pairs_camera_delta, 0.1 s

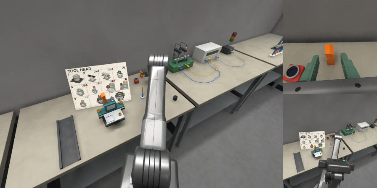R 30 -200 1177, -49 -13 86, 83 -38 41, 44. Base. Camera 736, 0 -73 -68

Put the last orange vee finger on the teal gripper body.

position x=-2 y=+2 z=+6 | base forward=+0 left=+0 turn_left=+0.0
